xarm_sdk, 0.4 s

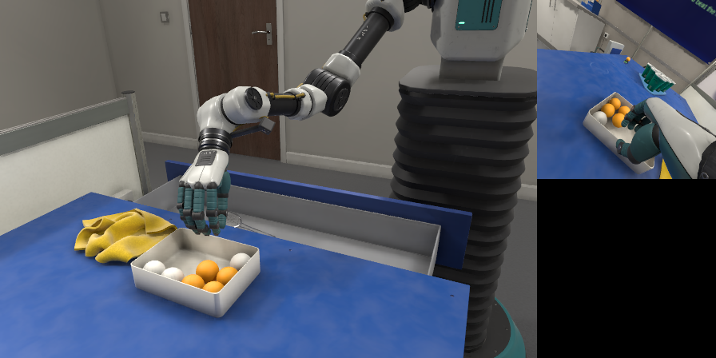R 653 -356 217, 20 16 -97, 95 21 24, 25, tips 16 28 123, 21 66 125, 4 70 125, -12 71 122, -28 72 109. Camera 1156 29 578, -80 -44 -40, -46 88 -4
arm.set_servo_cartesian([653.2, -356.3, 217.2, 166.3, -6.5, 104.3])
arm.set_gripper_position(219)
arm.move_thumb(15.6, 28.2, 123.4)
arm.move_index(20.9, 66.3, 124.6)
arm.move_middle(4.1, 69.6, 124.6)
arm.move_ring(-12.4, 70.7, 121.8)
arm.move_little(-27.5, 72.4, 109.0)

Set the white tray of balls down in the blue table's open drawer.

arm.set_servo_cartesian([653.1, -356.7, 184.8, 166.3, -5.6, 104.3])
arm.set_gripper_position(275)
arm.move_thumb(14.7, 24.1, 124.4)
arm.move_index(20.9, 70.0, 125.8)
arm.move_middle(4.1, 70.3, 125.7)
arm.move_ring(-12.5, 70.6, 121.8)
arm.move_little(-27.5, 73.3, 109.4)
